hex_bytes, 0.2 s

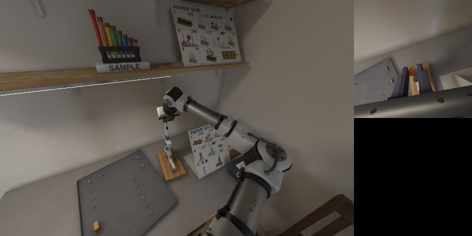R -63 360 571, -22 82 53, 93 0 38, 17. Base. Head 0 31. Camera 692, 0 52 85, 100 0 0

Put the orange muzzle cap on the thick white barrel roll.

7E480683C800800800E30800800800800800
